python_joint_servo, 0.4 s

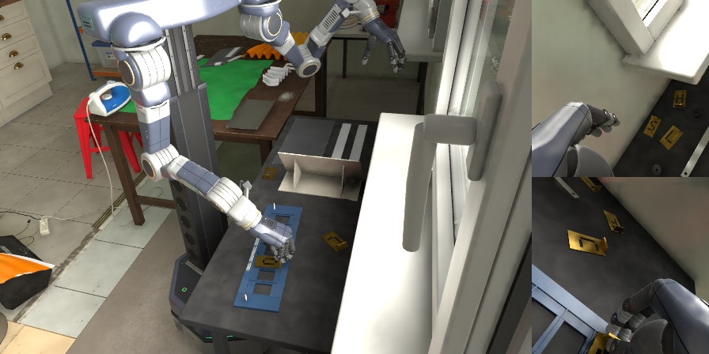R joints 1 -3 3 96 25 -59 -44, 446 -157 753, 8 -1 -100, 84 54 6, 0, tips 15 39 124, 24 53 125, 6 53 125, -11 43 56, -22 42 51. L joints 91 52 -39 110 65 -106 -11, 351 463 1058, 0 0 -100, -100 0 0, 96, tips 15 12 123, 21 -106 124, 4 -106 125, -13 -107 122, -28 -104 102. Torso joints 599. Base. Camera 1010 -740 1579, -58 57 -57, 73 67 -7
right.servo_j([0.013, -0.060, 0.058, 1.669, 0.432, -1.025, -0.774])
right.gripper.move(0.000)
right.move_thumb(0.015, 0.039, 0.124)
right.move_index(0.024, 0.053, 0.125)
right.move_middle(0.006, 0.053, 0.125)
right.move_ring(-0.011, 0.043, 0.056)
right.move_little(-0.022, 0.042, 0.051)
left.servo_j([1.590, 0.912, -0.685, 1.914, 1.128, -1.844, -0.200])
left.gripper.move(0.096)
left.move_thumb(0.015, 0.012, 0.123)
left.move_index(0.021, -0.106, 0.124)
left.move_middle(0.004, -0.106, 0.125)
left.move_ring(-0.013, -0.107, 0.122)
left.move_little(-0.028, -0.104, 0.102)
torso.move(0.599)
base.move(0.000, 0.000, 0.000)

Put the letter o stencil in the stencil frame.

right.servo_j([0.016, -0.037, 0.062, 1.650, 0.432, -1.072, -0.756])
right.move_thumb(0.017, 0.054, 0.119)
right.move_index(0.022, 0.047, 0.123)
right.move_middle(0.006, 0.046, 0.122)
right.move_ring(-0.011, 0.043, 0.055)
